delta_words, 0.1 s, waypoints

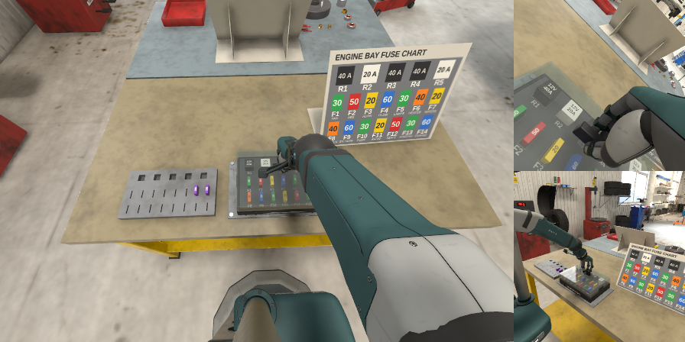R 75 510 288, 0 100 -6, -6 6 100, 7, tips 15 35 124, 21 57 125, 4 57 125. Base. Head 88 62. Camera 612, 0 88 47, 100 0 0

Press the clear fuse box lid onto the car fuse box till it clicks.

R left 1 up 1 near 1 tipaway 1 close 7t500500499i500499500m500499500 B501500500 E498500
